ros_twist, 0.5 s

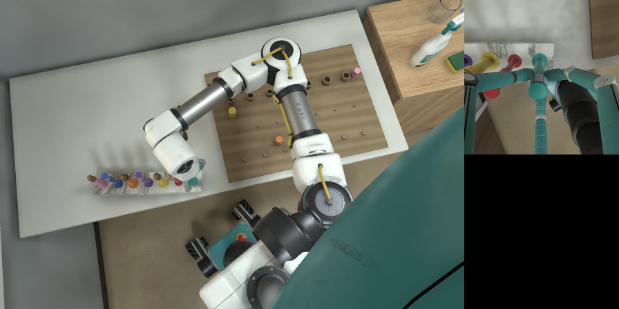R 341 -28 143, 2 -2 -100, -92 -40 -1, 15, tips 0 -18 198, 10 4 198, -12 5 198. Base. Camera 91 1 1212, 20 -16 -97, -62 -79 0

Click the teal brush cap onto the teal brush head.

twist: {linear: {x: 0.000, y: 0.000, z: 0.021}, angular: {x: 0.00, y: 0.00, z: 0.00}}
gripper: {position: 0.001}
thumb: {thumb_x: 0.000, thumb_y: 0.000, thumb_z: 0.000}
index: {index_x: 0.000, index_y: 0.000, index_z: 0.000}
middle: {middle_x: 0.000, middle_y: 0.000, middle_z: 0.000}
cmd_vel: {linear: {x: 0.000, y: 0.000}, angular: {z: 0.000}}
